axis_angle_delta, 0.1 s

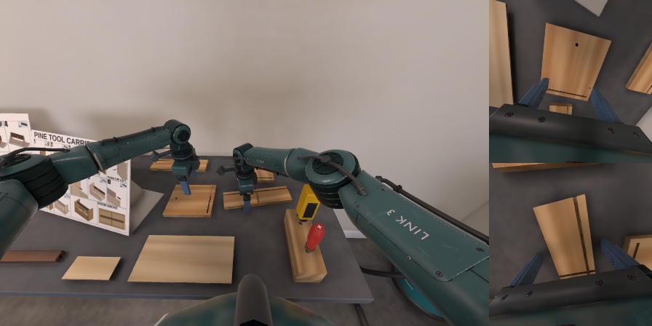R 567 19 19, 0 0 -100, 98 18 0, 110. L 557 216 102, 0 0 -100, 100 2 0, 80. Base. Head 2 39. Camera 115 3 556, 78 3 -63, 4 -100 0

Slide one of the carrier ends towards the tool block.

right position: 0.0 0.0 -0.5; gripper: 11.0
left position: 0.0 0.0 0.0
base: 0.0 0.0 0.0
